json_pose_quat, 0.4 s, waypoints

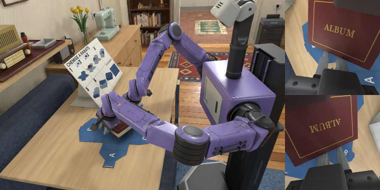R 522 -54 54, 31 -35 -88, 60 -65 47, 23. L 623 40 56, 31 -35 -88, -59 65 -47, 22. Base. Camera 457 771 685, -2 -84 -54, -100 7 -7
{"right": {"position": [0.522, -0.054, 0.054], "rotation": [0.225, 0.905, 0.351, 0.086], "gripper": 0.023}, "left": {"position": [0.623, 0.040, 0.056], "rotation": [0.086, -0.349, 0.905, -0.226], "gripper": 0.022}, "base": [0.000, 0.000, 0.000]}

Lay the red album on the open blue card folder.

{"right": {"position": [0.542, -0.062, 0.055], "rotation": [0.206, 0.834, 0.493, 0.136], "gripper": 0.022}, "left": {"position": [0.594, 0.047, 0.054], "rotation": [0.107, -0.490, 0.839, -0.211]}, "base": [0.000, 0.000, 0.001]}
